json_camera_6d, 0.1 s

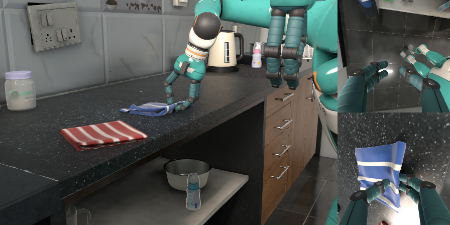R 20 -27 1054, -34 85 40, 81 48 -34, 15, tips 0 -16 145, 12 15 146, -12 15 146. L 172 -56 526, 4 93 35, 52 -32 79, 24, tips 0 21 145, 12 -20 146, -12 -20 146. Camera 1078, -1 -97 -22
{"right": {"position": [0.020, -0.027, 1.054], "rotation": [0.481, -0.203, 0.853, 0.807, 0.482, -0.341], "gripper": 0.015, "thumb": [0.000, -0.016, 0.145], "index": [0.012, 0.015, 0.146], "middle": [-0.012, 0.015, 0.146]}, "left": {"position": [0.172, -0.056, 0.526], "rotation": [-0.854, -0.151, 0.498, 0.519, -0.323, 0.792], "gripper": 0.024, "thumb": [0.000, 0.021, 0.145], "index": [0.012, -0.020, 0.146], "middle": [-0.012, -0.020, 0.146]}}

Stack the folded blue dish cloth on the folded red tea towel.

{"right": {"position": [0.020, -0.027, 1.054], "rotation": [0.481, -0.203, 0.853, 0.807, 0.482, -0.341], "gripper": 0.020, "thumb": [0.000, -0.019, 0.145], "index": [0.012, 0.018, 0.146], "middle": [-0.012, 0.018, 0.147]}, "left": {"position": [0.172, -0.056, 0.526], "rotation": [-0.854, -0.151, 0.498, 0.519, -0.323, 0.791], "gripper": 0.024, "thumb": [0.000, 0.021, 0.146], "index": [0.012, -0.021, 0.147], "middle": [-0.012, -0.020, 0.147]}}
